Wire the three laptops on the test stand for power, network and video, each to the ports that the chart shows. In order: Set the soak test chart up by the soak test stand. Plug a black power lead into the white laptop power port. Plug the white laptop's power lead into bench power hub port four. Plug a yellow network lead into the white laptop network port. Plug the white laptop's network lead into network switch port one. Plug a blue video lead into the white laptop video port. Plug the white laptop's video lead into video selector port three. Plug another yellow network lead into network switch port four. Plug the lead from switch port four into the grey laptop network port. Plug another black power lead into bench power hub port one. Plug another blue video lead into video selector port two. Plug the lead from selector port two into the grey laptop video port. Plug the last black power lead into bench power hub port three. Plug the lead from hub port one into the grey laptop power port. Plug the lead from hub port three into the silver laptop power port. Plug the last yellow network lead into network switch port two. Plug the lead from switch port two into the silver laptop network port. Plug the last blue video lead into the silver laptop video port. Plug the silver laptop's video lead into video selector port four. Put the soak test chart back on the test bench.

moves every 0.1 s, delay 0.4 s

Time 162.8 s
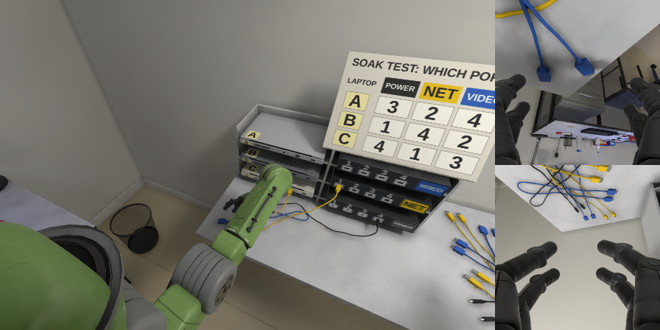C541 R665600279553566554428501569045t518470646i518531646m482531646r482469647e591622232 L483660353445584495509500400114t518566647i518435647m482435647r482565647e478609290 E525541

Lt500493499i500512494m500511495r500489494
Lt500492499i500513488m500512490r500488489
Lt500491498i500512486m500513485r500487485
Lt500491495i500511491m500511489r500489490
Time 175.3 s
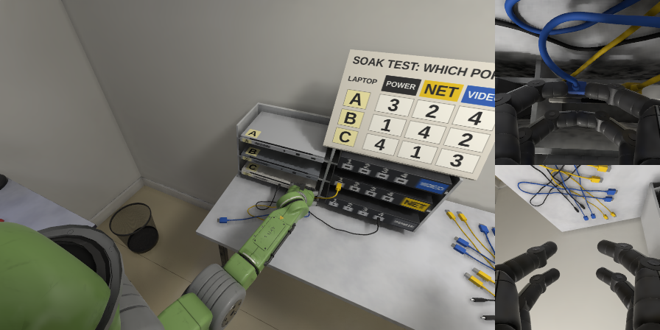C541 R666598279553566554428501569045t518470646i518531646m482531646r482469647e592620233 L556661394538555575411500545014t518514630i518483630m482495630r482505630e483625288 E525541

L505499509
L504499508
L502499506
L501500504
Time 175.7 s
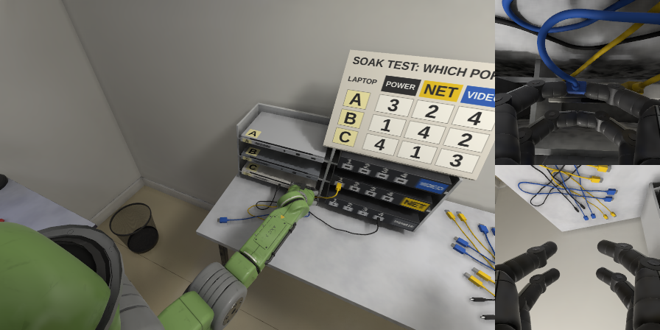C541 R666598279553566554428501569045t518470646i518531646m482531646r482469647e592620233 L557661395538555575411500545014t517514630i518483630m482495630r482505630e484625289 E525541

L501500503
hold
hold
L500500503
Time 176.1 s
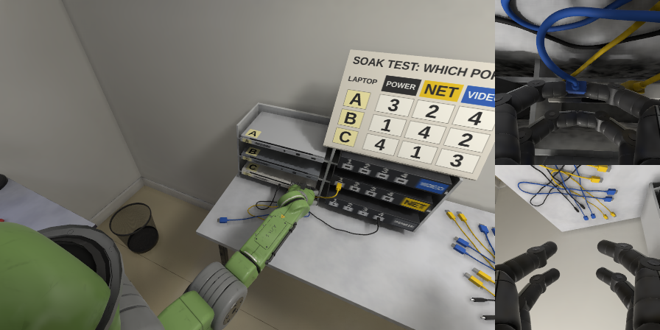C541 R666598279553566554428501569045t518470646i518531646m482531646r482469647e592620233 L557661395538555575411500545014t517514630i518483630m482495630r482505630e483625289 E525541

L500500502
hold
hold
hold
L500501501
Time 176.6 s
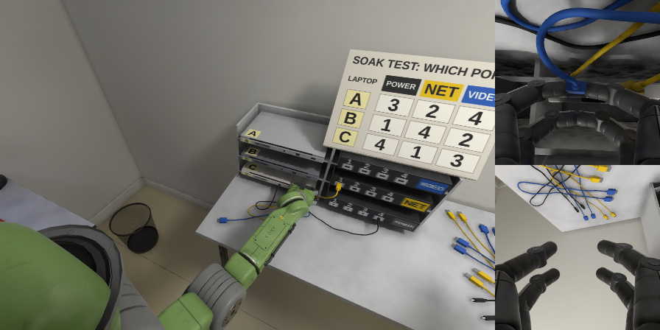C541 R666598279553566554428501569045t518470646i518531646m482531646r482469647e592620233 L556660395538554575411500545014t517514630i518483630m482495630r482505630e483625288 E525541

L500502502
L501502503
L502502504
L502502505
L502501506
L503501507
L504502508
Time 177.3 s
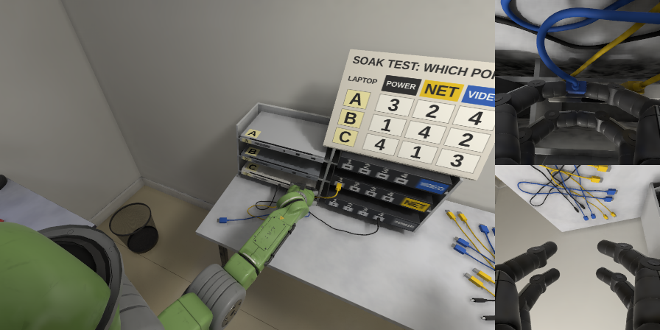C541 R666598279553566554428501569045t518470646i518531646m482531646r482469647e592620233 L556660395538554575411500545014t517514630i518483630m482495630r482505630e483625288 E525541

L504503509
L505503510
L505502510
hold
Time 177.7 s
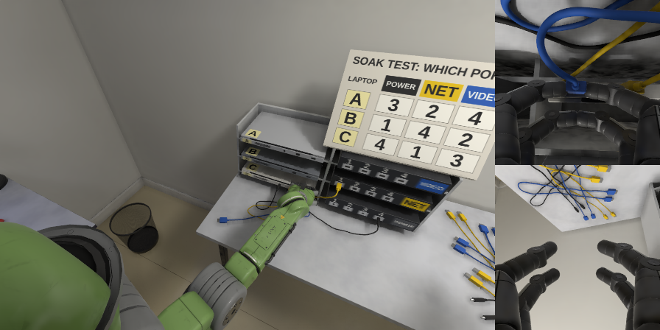C541 R666598279553566554428501569045t518470646i518531646m482531646r482469647e592620233 L557661395538554575411500545014t517514630i518483630m482495630r482505630e483625289 E525541

L505501511
L504501510
L503501508
L502502506
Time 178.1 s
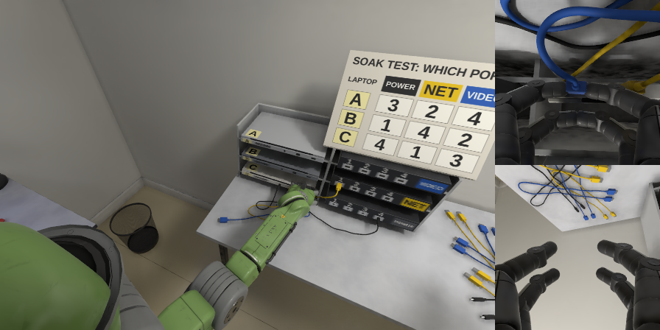C541 R666598279553566554428501569045t518470646i518531646m482531646r482469647e592620234 L557661396538554575411500545014t517514630i518483629m482495630r482505630e484625290 E525541

hold
hold
hold
L501502503t501482489i500527484m500523481r500477481
L500502501t501490495i500518492m500511491r500489491
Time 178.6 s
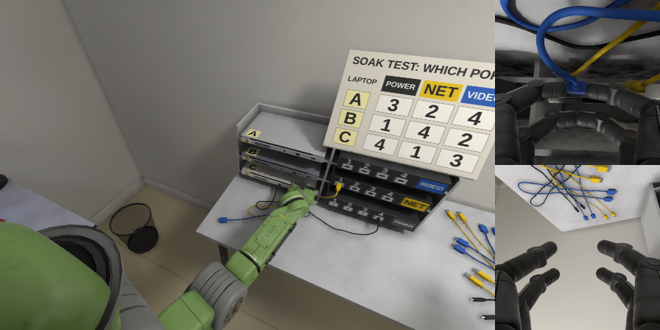C541 R666598279553566554428501569045t518470646i518531646m482531646r482469647e592620233 L557661395538554575411500545014t517514630i518483629m482495630r482505630e483625289 E525541

L500502500t500499499i500505499m500495499r500506499
Lt500503501i500500501m500488501r500512501
hold
Li500499501
Lt501501500
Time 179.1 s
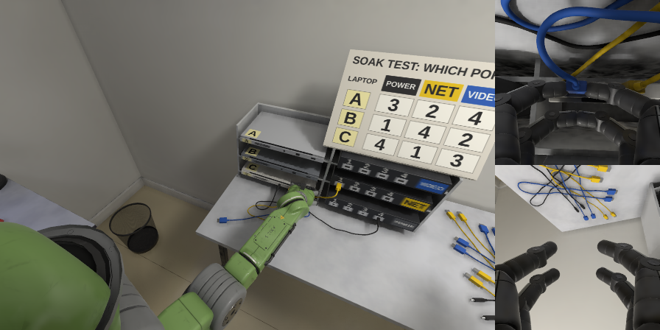C541 R666598279553566554428501569045t518470646i518531646m482531646r482469647e592620233 L557660395538554575411500545014t518514630i518484630m482495630r482505630e483625288 E525541

Lm500499500
L496501497
L494500492t500501501
L491497484499501500500
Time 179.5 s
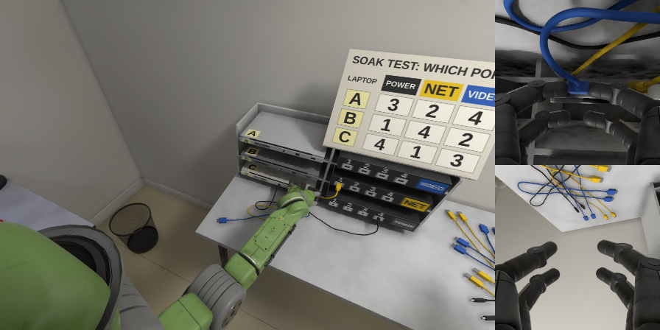C541 R666599279553566554428501569045t518470646i518531646m482531646r482469647e591620232 L557661394538554575411500545017t518516630i518483631m482485631r482515630e482625288 E525541

L488491477498500501500i500501499
L484484471494500503500t500499500
L483480468491500505500
L485481472491500505500
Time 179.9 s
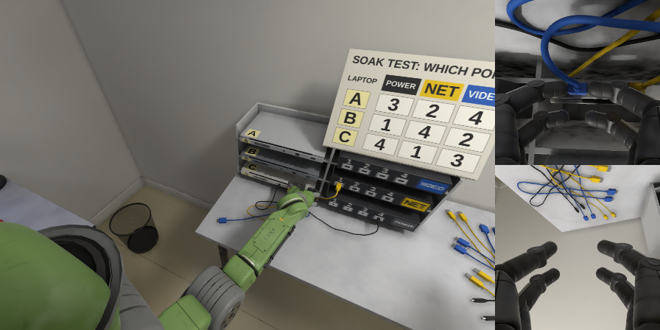C541 R665599279553566554428501569045t518470646i518531646m482531646r482469647e591620232 L555661393538554575411500545019t519517630i518482631m482483631r482517631e481626286 E525541

L489486480493500504500
L494492490
hold
L498499499499500500500
